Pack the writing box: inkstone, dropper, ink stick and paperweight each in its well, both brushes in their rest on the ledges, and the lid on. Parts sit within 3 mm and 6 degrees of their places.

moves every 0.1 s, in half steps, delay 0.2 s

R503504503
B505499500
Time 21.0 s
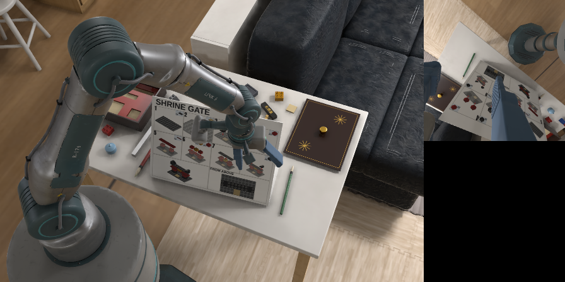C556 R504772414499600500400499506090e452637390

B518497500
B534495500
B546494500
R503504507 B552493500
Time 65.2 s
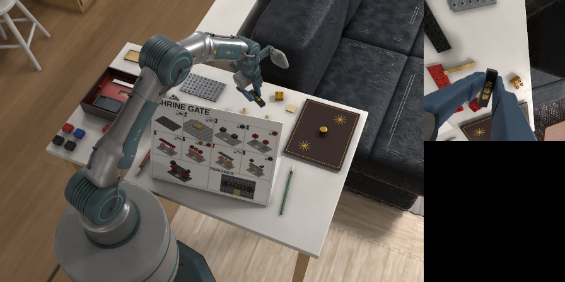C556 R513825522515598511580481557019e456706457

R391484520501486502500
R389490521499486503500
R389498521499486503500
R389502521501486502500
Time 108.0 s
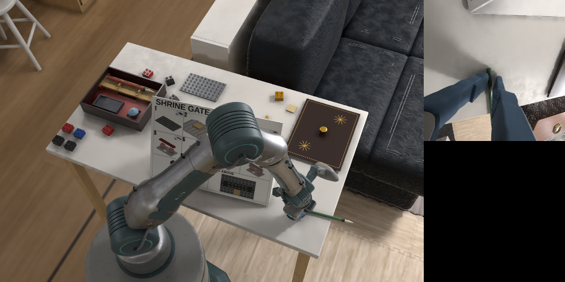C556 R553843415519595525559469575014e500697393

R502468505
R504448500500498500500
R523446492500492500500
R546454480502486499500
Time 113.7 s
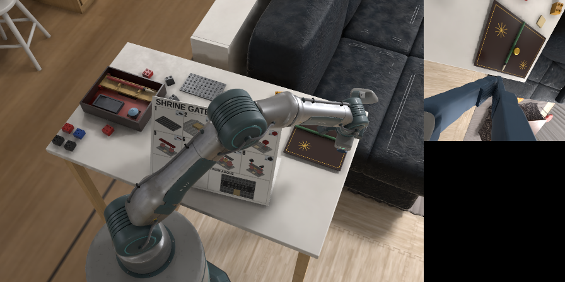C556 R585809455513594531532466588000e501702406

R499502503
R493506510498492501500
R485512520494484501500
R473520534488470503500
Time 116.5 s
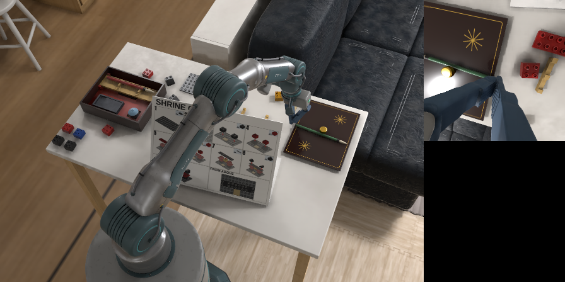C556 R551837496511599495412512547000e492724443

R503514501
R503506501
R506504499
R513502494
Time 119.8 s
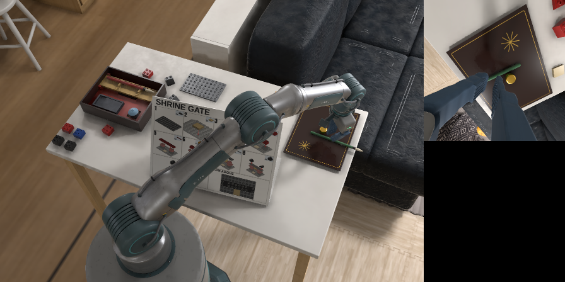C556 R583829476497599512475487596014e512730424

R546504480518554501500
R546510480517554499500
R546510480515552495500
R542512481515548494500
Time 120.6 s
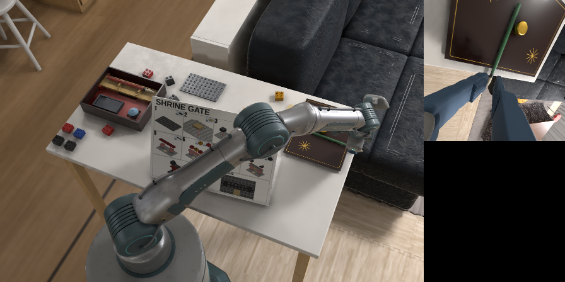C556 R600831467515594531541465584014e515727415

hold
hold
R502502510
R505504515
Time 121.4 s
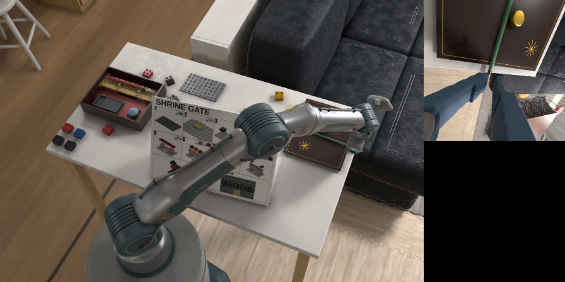C556 R602833470517593531544464583014e516730417

R502540504
R501538502
R499526503
R499516503500500500486
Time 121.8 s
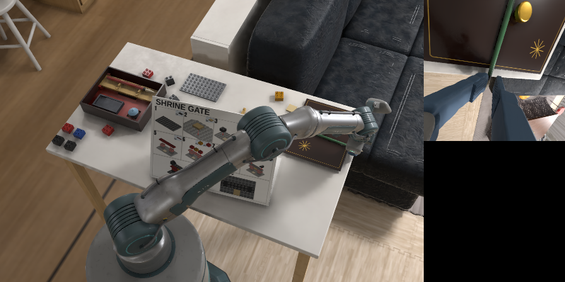C556 R603840471517593531544464583014e518735418

R499506503
hold
R500502500
hold
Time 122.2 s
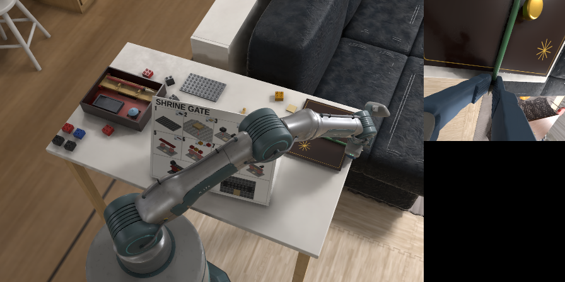C556 R603843470517593532544464583007e518736418

hold
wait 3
R499496503
R498488501
R496468500
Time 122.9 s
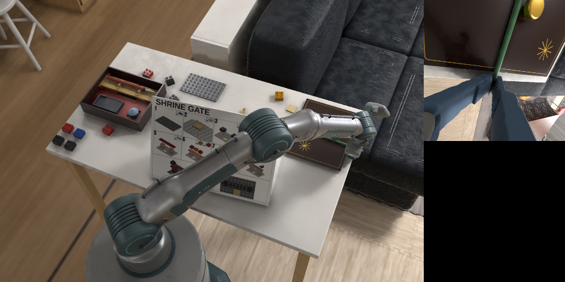C556 R603843470517593532544464583007e518736417

R494452501
R484436507
R467436519
R445446540498500501500
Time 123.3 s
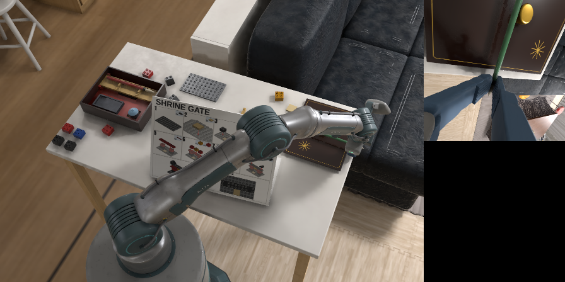C556 R602835470517593532544464582007e515728417

R426464555496498502500
R413476565
R409478567
R404480564498500501500
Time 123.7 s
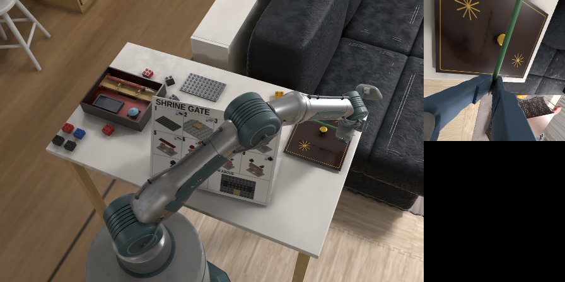C556 R589824478517594531543465583007e506717421

R402484561
R399492558498498501500
R395496555
R394498551
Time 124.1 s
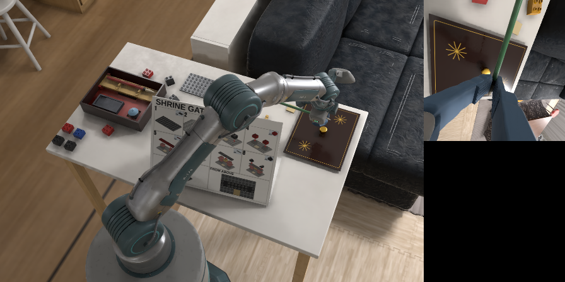C556 R570820491517594530543466583007e495709427

R394498551498500501500
R394500551496500502500
R394500551
R394498551498498501500
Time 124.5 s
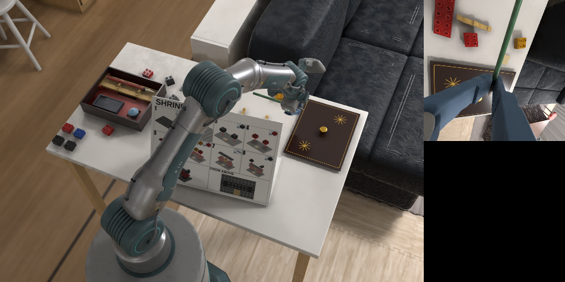C556 R548819502517594529543466584007e483703432

R392498552
R392500552499498503500
R392500552
R394500551
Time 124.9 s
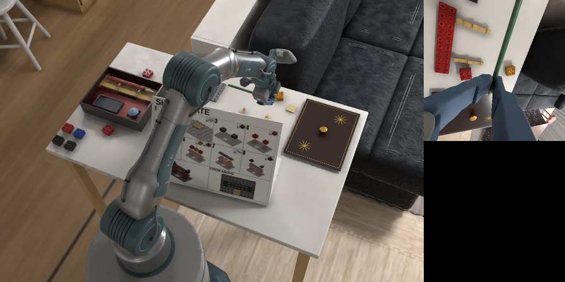C556 R525819512517595528542467585007e472700437

R393500550498498501500
R392500548
R391500546498500501500
R388502539498500501500
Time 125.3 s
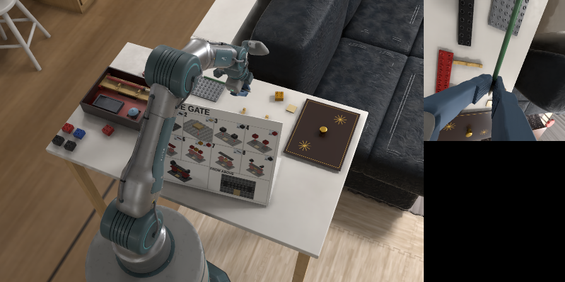C556 R503818522517595527542469585007e461700442

R386504529
R384504521498498501500
R383504517
R383506517
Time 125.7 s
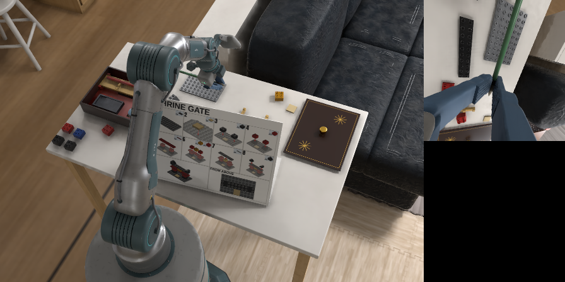C556 R480818529517595526542469585007e450699446

R385506516498500501500
R384506514496498502500
R384506514
R385506516
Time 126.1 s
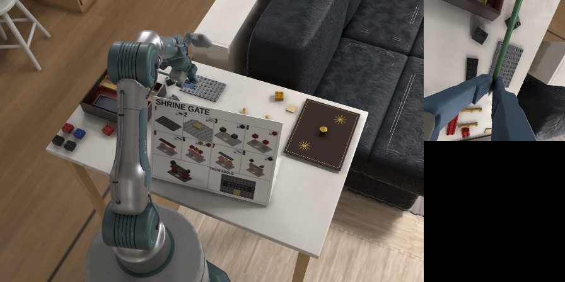C556 R456818532517595525542470586007e437699448

R385506516499500503500
R388510514
R397514509498500501500
R412522504498498501500
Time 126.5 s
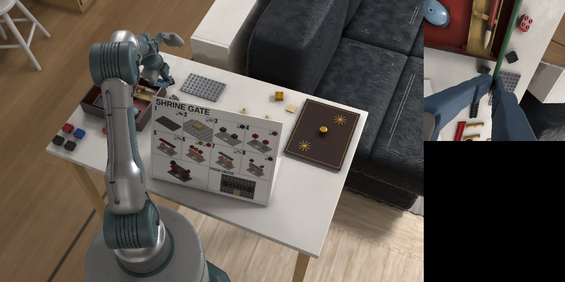C556 R432819534516596524541471586007e426701450

R430530496
R455528496
R472520497
R488512499
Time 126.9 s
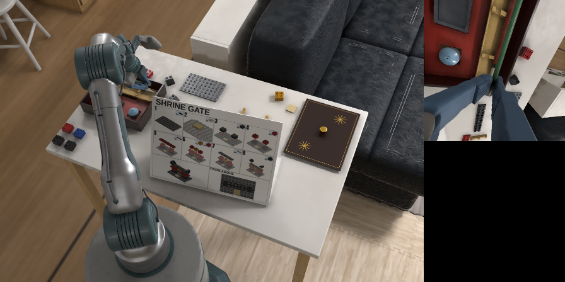C556 R414824534516596523541472587007e418704451

R498506501498500501500
hold
hold
hold
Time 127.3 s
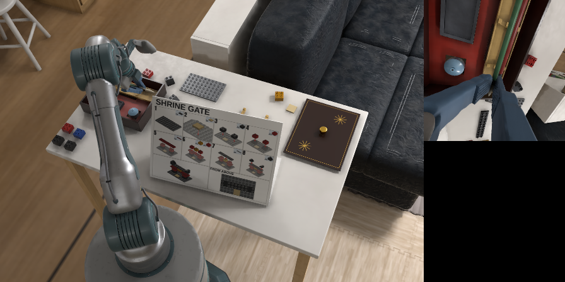C556 R412825533516596523541473587007e417705452

hold
R502502505
hold
R502504505
hold
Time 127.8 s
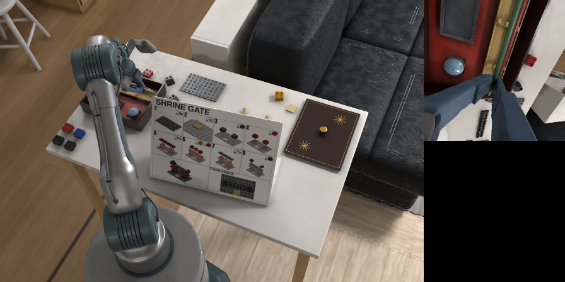C556 R412825533516596523541473587007e417705452

hold
hold
R501510502
R503520501
R503532501
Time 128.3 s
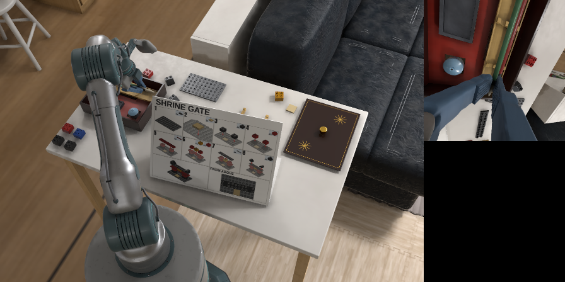C556 R412826533516596523541473587007e417705452

R503534503
R502528504
R502516504
hold
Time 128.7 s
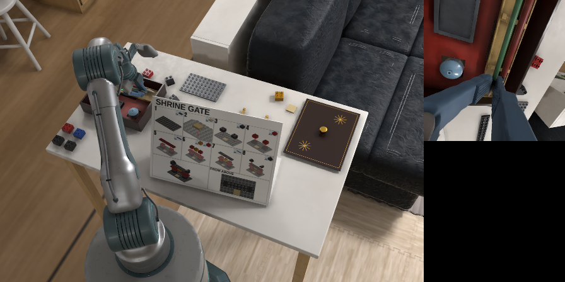C556 R412832533516596522541473587007e417708454

R502504504
hold
hold
hold
hold
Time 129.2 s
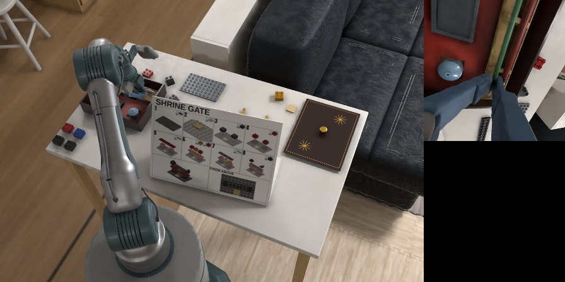C556 R412832533516596523541473587007e417708455

R499502503
R499506503
R501510502
R502512504
R502510504
R502510504
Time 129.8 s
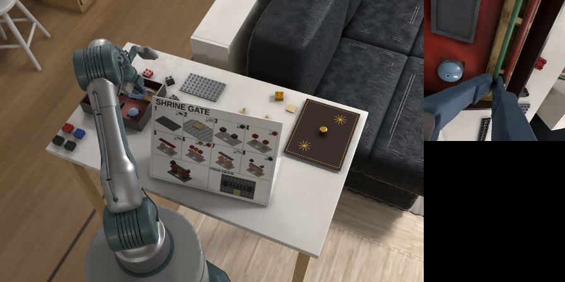C556 R412833533516596523541473587007e416709455

R502510504
R502510504
R502508504
hold
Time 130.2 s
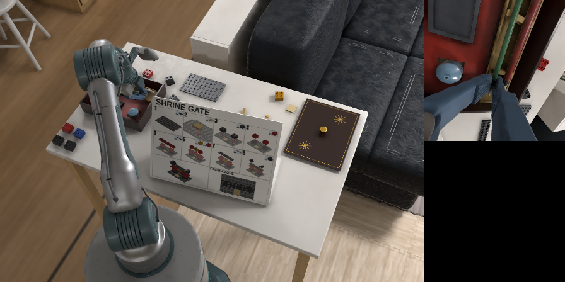C556 R412835533516596523541473587007e416710456

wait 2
R502504504498500501514
R502502504498500501503
R502500504500500500500
R500498504
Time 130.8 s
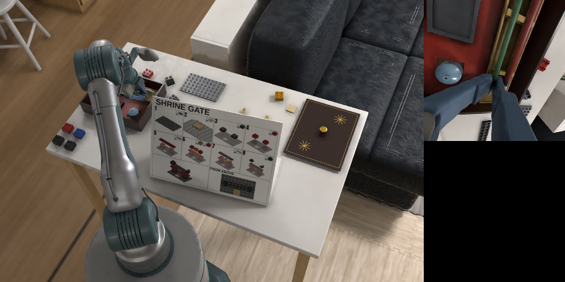C556 R412835533515596522541473587007e417710456

R500494504
R502488504
R502478504
R502470504
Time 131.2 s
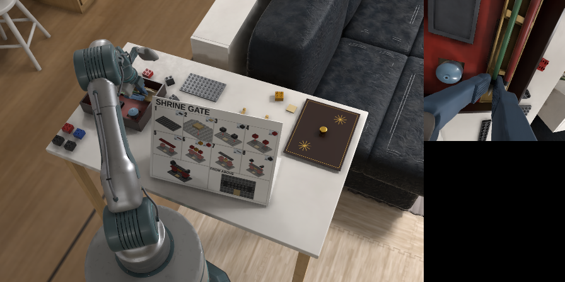C556 R412834533516596522541473587010e417709455

R502472504
R502482504
R502494504
hold
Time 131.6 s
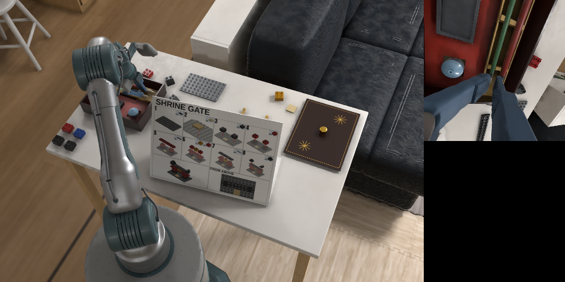C556 R412828533516596523541473587010e417706453

hold
R505492502
R515482500500496500528
R539474494498490501500
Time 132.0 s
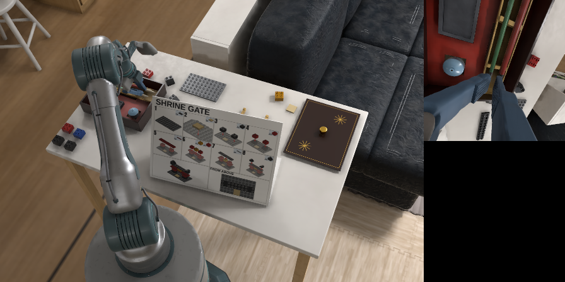C556 R412827533516596522541473587010e417705452

R564476487496486502500
R590480482495480502500
R605488475495476502500
R611490475495474502500
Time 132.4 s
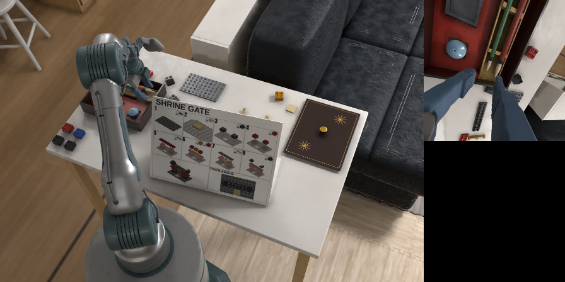C556 R424821530512597522532475591038e425700448

R611490475495474502500
R611492475494474501500
R611494475496476500500
R611496475496476500500
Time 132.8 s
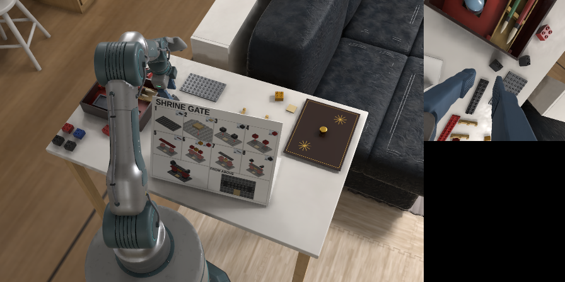C556 R447818523506598520514479597038e438695444

R611498475493474499500
R611500475493474499500
R611502475493474499500
R611502475493474499500
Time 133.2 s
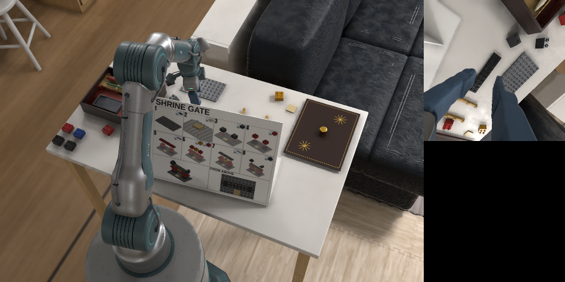C556 R471817517502598518496483598038e451695441

R611504475493474499500
R611504475495476498500
R611502475495476498500
R609502474495474498500
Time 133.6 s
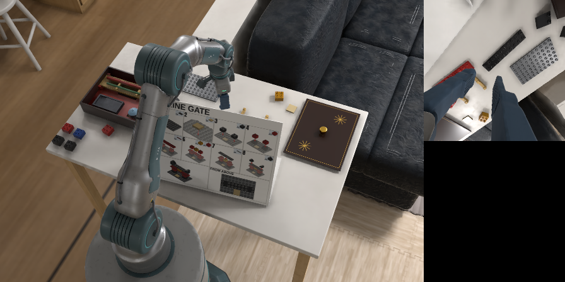C556 R494817511499599514478487597038e463697439

R609502476495474498500
R609504476495476498500
R609506476494476496500
R609514474494474496500
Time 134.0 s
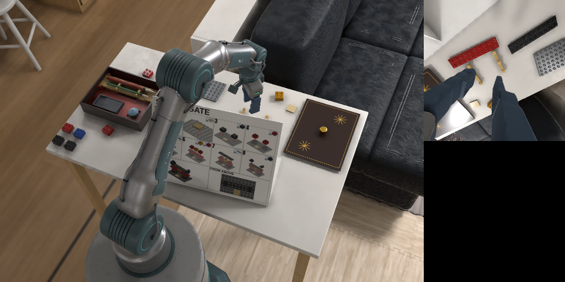C556 R517817505497599510460490591038e475703438

R609520474494474496500
R609526476494474496500
R608530476494474496500
R605532475494476496500
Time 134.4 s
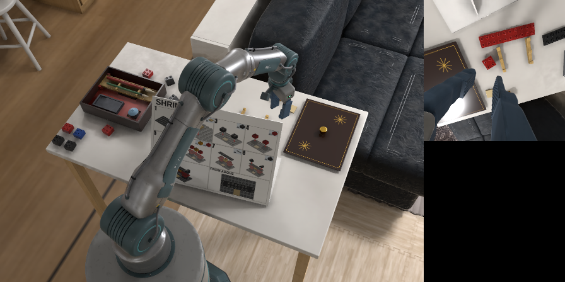C556 R540821499497600506443494582038e488712438

R605532475496476495500
R604530478496476495500
R596528479496476495500
R574524485496482495500
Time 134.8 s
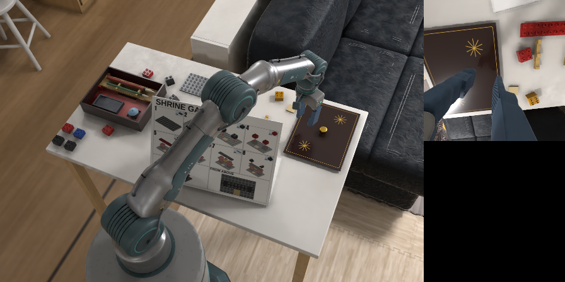C556 R562827493498600502429497570038e500726437

R549516492498490496500
R524508500
R510502502499498498500
hold
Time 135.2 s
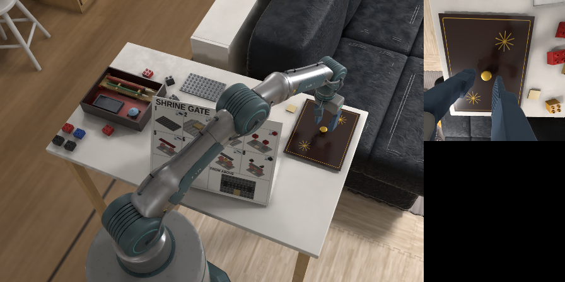C556 R573830490500600500423499563038e505735437

hold
R500516504
R498530505500502500500
R498548505
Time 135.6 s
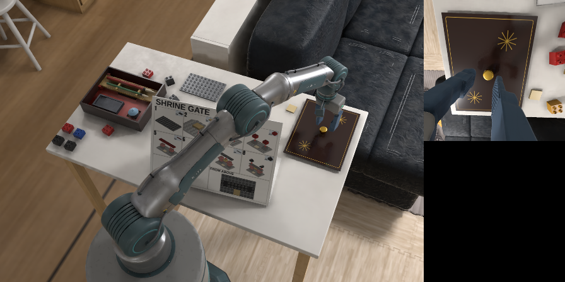C556 R573831490500600500422500563038e505735437

R501552506
R502540504
R502522504
R503508503
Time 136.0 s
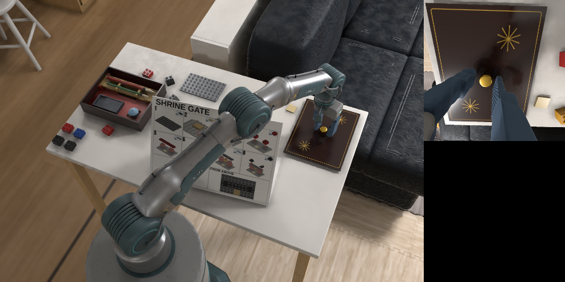C556 R573840490500600500423500564038e507740438

R503506501
hold
R502502504500500500463
R502502504
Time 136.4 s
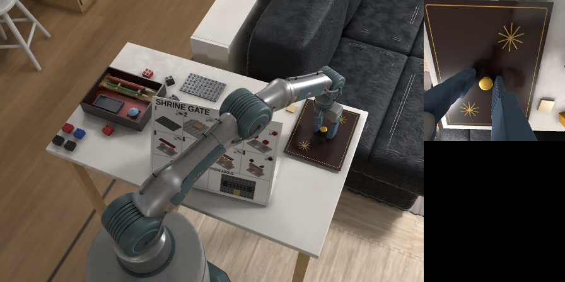C556 R573841490500600500423500564038e507740438

hold
hold
R502502504
hold
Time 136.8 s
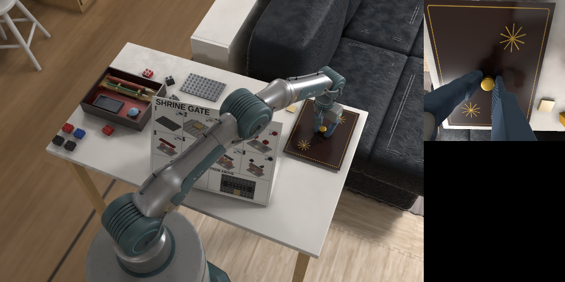C556 R573841490500600500423500564025e507740438

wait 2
R502496504
R502486504
R500466504
R495448504499498498500
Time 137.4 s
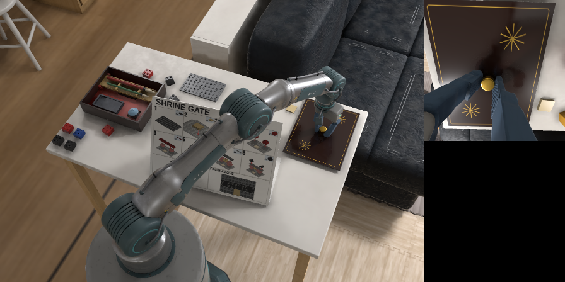C556 R573840489500600500423500564025e507740438

R478438510499492498500
R455440518500486500500
R427454528498480501500
R406468535498474501500
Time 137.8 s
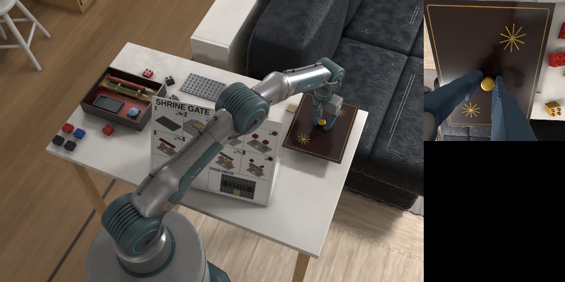C556 R569828491501600500420500559025e502730437

R395476540498470501500
R395474540500468500500
R394476538499468503500
R394478538499470503500
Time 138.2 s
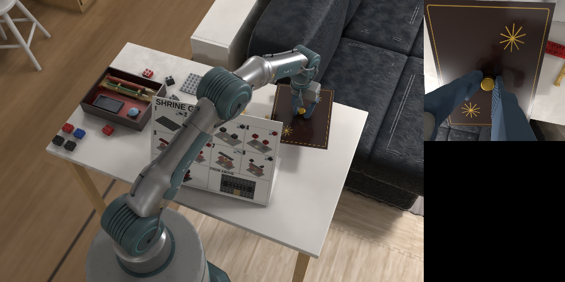C556 R548822498501600500409501541025e491717440

R393482539498470501500
R393488541500468500500
R392494542501468502500
R393498539501470502500
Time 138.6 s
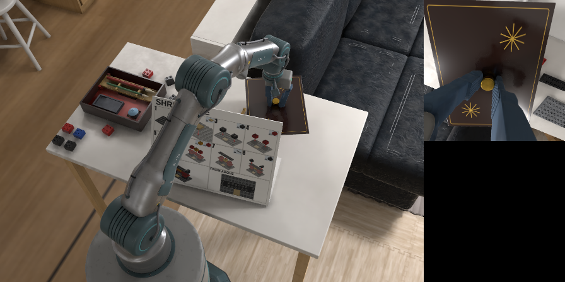C556 R526818506501600500402501519025e479709442

R393500539500470500500
R391502540498470501500
R392502542498468501500
R392500542501468502500
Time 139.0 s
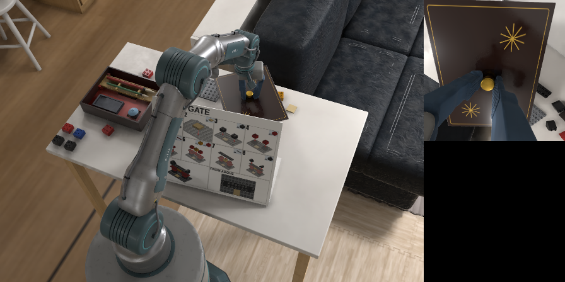C556 R503818514501600500400501497025e467706446

R391500540501470502500
R391500540500470500500
R392502542500468500500
R392502542500468500500
